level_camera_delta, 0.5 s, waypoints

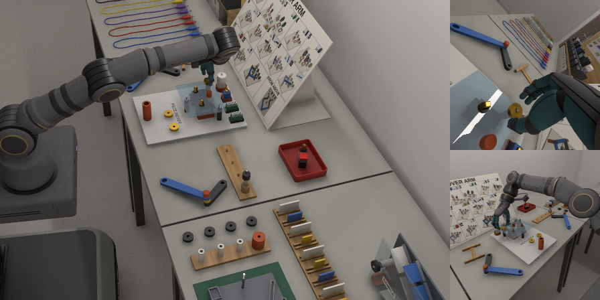R -8 1060 1352, 0 100 0, -28 0 96, 36, tips 13 15 104, 18 63 105, 3 64 106. Camera 1134, 3 71 71, 100 -4 0

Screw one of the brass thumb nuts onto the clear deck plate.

R500510500500499500499t499499500i500500500m500500500
